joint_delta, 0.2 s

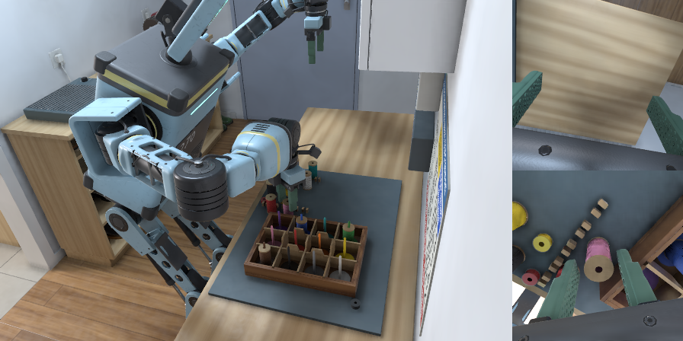R joints 120 33 -99 117 -90 83 32, 421 -113 59, 0 -1 -100, 78 -63 1, 40. L joints 153 64 -94 109 -64 112 -130, 401 344 308, 0 0 -100, 0 100 0, 110. Torso joints 416. Base. Camera 700 -957 751, -33 77 -55, 94 33 -9

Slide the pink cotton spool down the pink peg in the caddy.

R500500500500500500500481
